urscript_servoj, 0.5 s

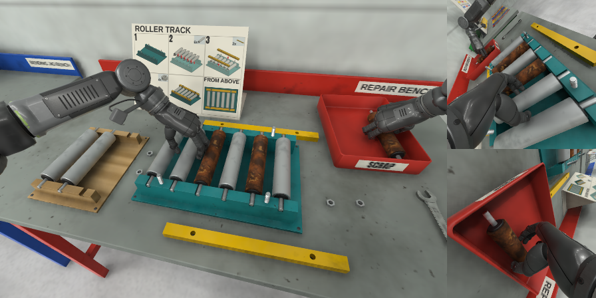R joints 94 30 -76 28 103 -70 -115, 735 -353 23, 52 -24 -82, -5 95 -31, 50, tips 15 13 124, 23 77 125, 6 78 125, -10 42 60, -22 41 55. L joints 100 51 -90 85 122 -71 -62, 528 205 54, 0 0 -100, 1 100 0, 46, tips 14 -16 124, 23 -80 125, 6 -75 124, -10 -41 60, -22 -40 54. Torso joints 182. Base. Camera 162 19 458, 69 16 -71, 20 -98 -3
servoj([1.6418, 0.5255, -1.3315, 0.4916, 1.8038, -1.2147, -1.9987]) # right
rq_move(122) # right
set_thumb([0.015, 0.013, 0.124]) # right
set_index([0.023, 0.077, 0.125]) # right
set_middle([0.006, 0.078, 0.125]) # right
set_ring([-0.010, 0.042, 0.060]) # right
set_little([-0.022, 0.041, 0.055]) # right
servoj([1.7421, 0.8825, -1.5640, 1.4823, 2.1328, -1.2382, -1.0801]) # left
rq_move(133) # left
set_thumb([0.014, -0.016, 0.124]) # left
set_index([0.023, -0.080, 0.125]) # left
set_middle([0.006, -0.075, 0.124]) # left
set_ring([-0.010, -0.041, 0.060]) # left
set_little([-0.022, -0.040, 0.054]) # left
set_torso([0.182])
set_base([0.000, 0.000, 0.0000])

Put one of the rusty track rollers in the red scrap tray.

servoj([1.6811, 0.5314, -1.3264, 0.5116, 1.7861, -1.2512, -1.9661]) # right
rq_move(120) # right
set_thumb([0.015, 0.014, 0.124]) # right
set_index([0.024, 0.082, 0.125]) # right
set_ring([-0.010, 0.040, 0.064]) # right
set_little([-0.022, 0.040, 0.059]) # right
servoj([1.7818, 0.8780, -1.5391, 1.4791, 2.1414, -1.2886, -1.0473]) # left
rq_move(111) # left
set_thumb([0.015, -0.014, 0.124]) # left
set_index([0.023, -0.079, 0.125]) # left
set_middle([0.006, -0.085, 0.126]) # left
set_ring([-0.010, -0.041, 0.066]) # left
set_little([-0.021, -0.039, 0.060]) # left
set_base([0.000, 0.000, -0.0007])
